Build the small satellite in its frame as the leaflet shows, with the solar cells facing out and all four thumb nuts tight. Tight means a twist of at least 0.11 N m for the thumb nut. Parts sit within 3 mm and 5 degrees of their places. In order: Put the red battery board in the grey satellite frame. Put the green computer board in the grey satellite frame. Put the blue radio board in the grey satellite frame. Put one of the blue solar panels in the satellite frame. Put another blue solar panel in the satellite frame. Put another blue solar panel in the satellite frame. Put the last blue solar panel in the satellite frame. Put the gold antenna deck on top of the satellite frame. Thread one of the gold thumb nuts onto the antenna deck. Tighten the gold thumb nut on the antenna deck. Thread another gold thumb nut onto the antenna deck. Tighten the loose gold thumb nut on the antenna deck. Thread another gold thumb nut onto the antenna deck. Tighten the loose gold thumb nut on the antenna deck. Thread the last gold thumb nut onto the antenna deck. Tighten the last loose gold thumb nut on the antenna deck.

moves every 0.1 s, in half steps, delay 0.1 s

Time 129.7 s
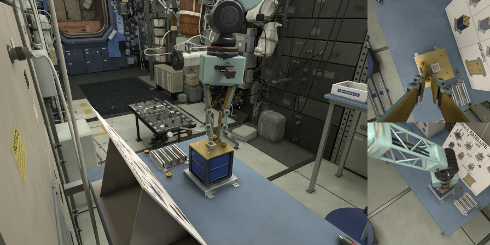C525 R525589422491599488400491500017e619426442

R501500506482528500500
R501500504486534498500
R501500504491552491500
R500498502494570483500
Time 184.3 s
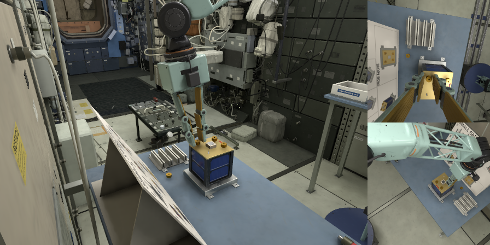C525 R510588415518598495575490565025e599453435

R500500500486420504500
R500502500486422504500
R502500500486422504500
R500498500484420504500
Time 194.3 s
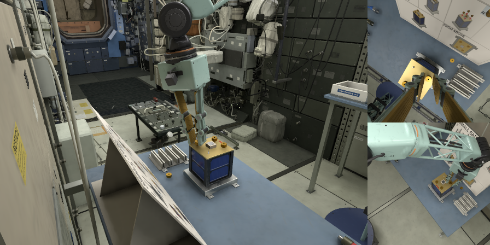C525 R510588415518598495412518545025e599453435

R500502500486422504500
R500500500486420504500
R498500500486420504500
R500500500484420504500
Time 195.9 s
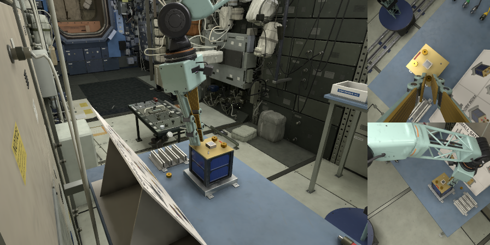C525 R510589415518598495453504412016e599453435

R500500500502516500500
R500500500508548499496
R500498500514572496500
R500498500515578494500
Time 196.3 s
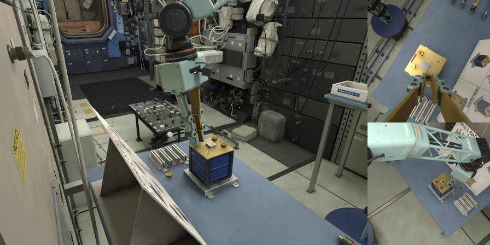C525 R510589415517598495428509431016e599452435

R500500498515578494500
R500500498516580496500
R500500498516580496500
R500500500514580496500
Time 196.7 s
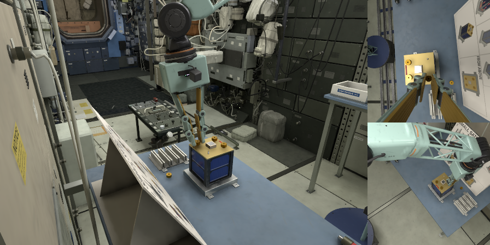C525 R510589415518598496402518494016e599453434

R498500500514580496500
R498500498514580496500
R498500498516578496500
R498500498514578498500
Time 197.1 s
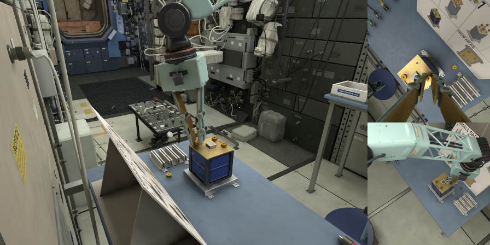C525 R510589415519598496414518547016e599453434

R498500498514580498500
R498500500514580496500
R498500500514580496500
R498502500514580496500
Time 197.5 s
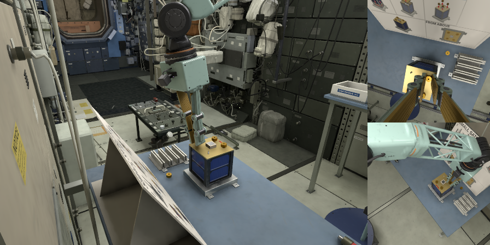C525 R510589415518598495464511593016e599453435

R498500500514580498500
R498502500516580496500
R498500500516580496500
R498502500514578496500
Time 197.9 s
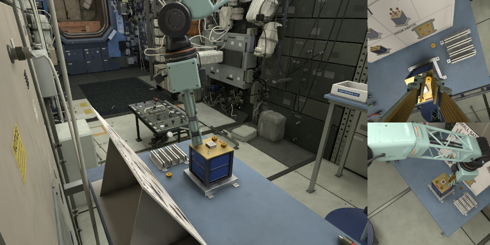C525 R510589415519598496517501598016e599453434

R500500500514580498500
R500500500516580498500
R500500500516580496500
R498500500513580494500
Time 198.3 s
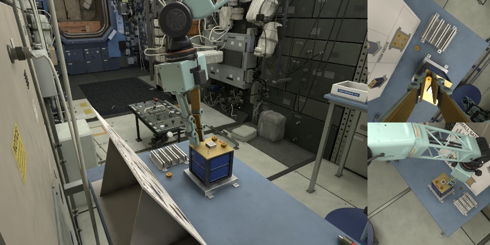C525 R510589415518598495576489564016e599453435

R498500500514580496500
R500500500516578496500
R500500500516578498500
R500500500514580496500
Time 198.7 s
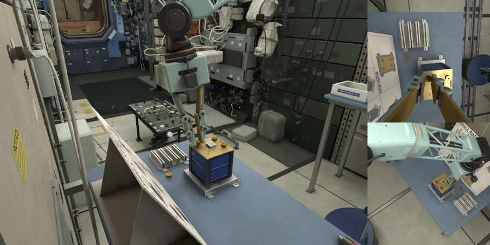C525 R510589415518598496598483508016e599453434

R498500500514580496500
R498500500514580496500
R498502500516580496500
R498502500516580496500
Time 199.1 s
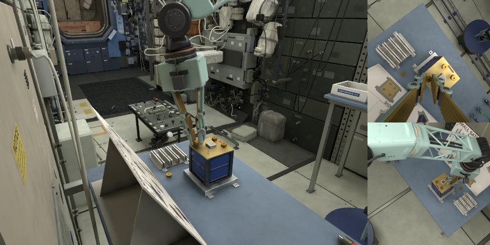C525 R510589415518598495587482455016e599453435

R498502498516580496500
R498502500514580498500
R498502500514580498500
R498502500512570498500
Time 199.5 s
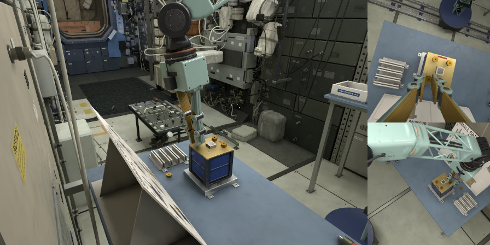C525 R510589415518598495538488408016e599453435

R498502500508538499500
R498500500502510500500
hold
hold
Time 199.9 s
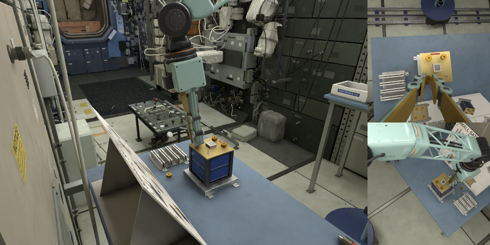C525 R510589415518598495528490404016e599453435

R498500500500498502510
R498500500500498502509
hold
hold
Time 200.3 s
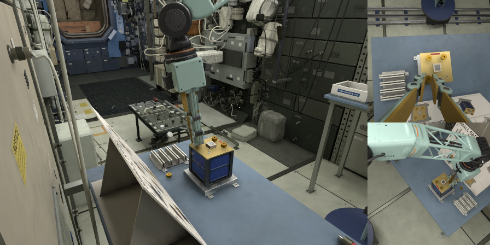C525 R509589415518598496528491405026e599453435

hold
hold
R502500500498490500500
R500500500492460501500
R500500500488432502500
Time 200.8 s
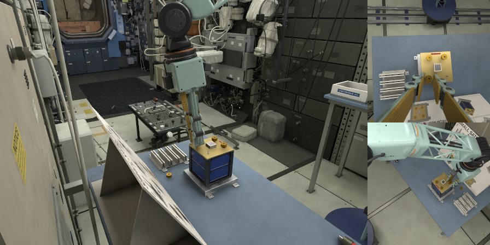C525 R510589415518598495535489407025e599453435

R500500500486420504500
R500500500484420504500
R500498502484420504500
R500500500484420504500
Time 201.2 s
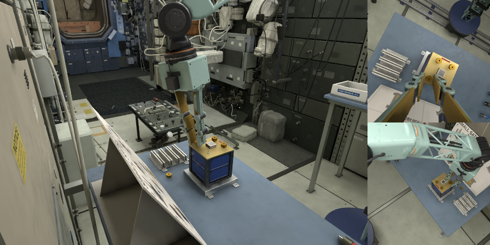C525 R509589415518598495585482451025e599453435

R500500500486420504500
R500500500486420504500
R500500500486420504500
R500500500486422504500
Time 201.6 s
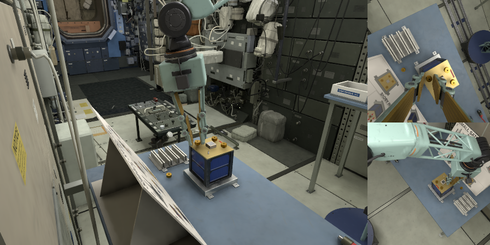C525 R510588415518598496598483512025e599453435

R500500500486422502500
R500500500484420502500
R500500500484420504500
R500500500486422504500
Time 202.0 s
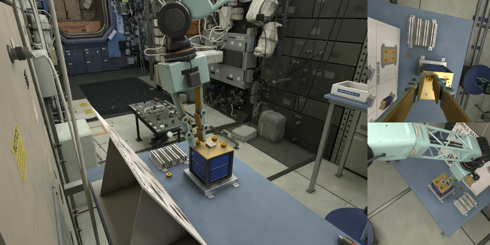C525 R510588415518598495573490567025e599453435

R500500500486420504500
R500500500484420504500
R500500500484420504500
R500500500486420504500
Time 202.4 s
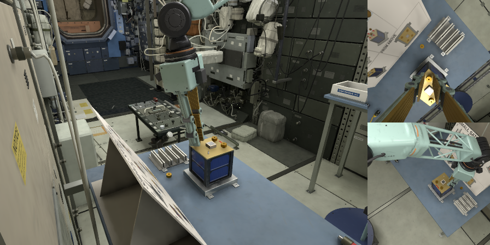C525 R510588415518598495521501598025e599453435

R500500500486422504500
R500500500486422504500
R500500500486420504500
R500500500486420504500
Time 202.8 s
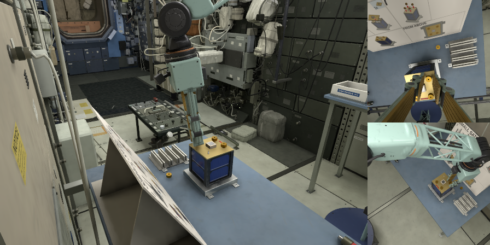C525 R510588415518598496461511591025e599453435

R500500500484420504500
R500500500484420504500
R500500500486420504500
R500500500486422504500
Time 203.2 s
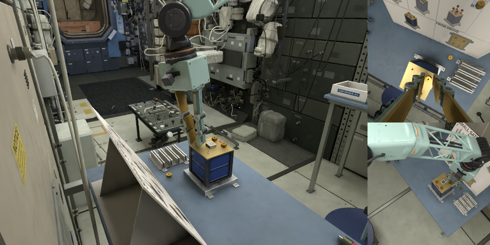C525 R510588415518598495419517557025e599453435

R500502500486422504500
R500500502486420504500
R500498500486420504500
R500500500484420502500
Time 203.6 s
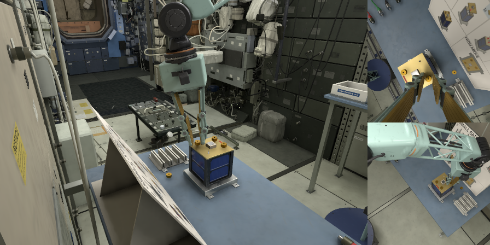C525 R510588415518598496402518498025e599453434

R500500500484420502500
R500502500486422504500
R500500500486422504500
R500500500484420504500
